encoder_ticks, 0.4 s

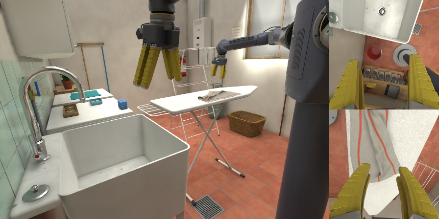R joints 37 96 -43 91 115 -88 -33, 421 -756 486, 16 -10 -98, 83 -53 18, 69. L joints 120 55 -109 125 129 -95 76, 489 269 602, 15 -5 -99, -34 -94 0, 110. Camera 284 725 679, 37 -88 -30, -93 -37 -6
2466,3139,1553,3083,3358,1044,1669,69,3408,2676,813,3469,3517,964,2916,110

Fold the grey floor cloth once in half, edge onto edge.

2550,3023,1683,2761,3456,660,1545,77,3408,2675,813,3469,3518,963,2916,110
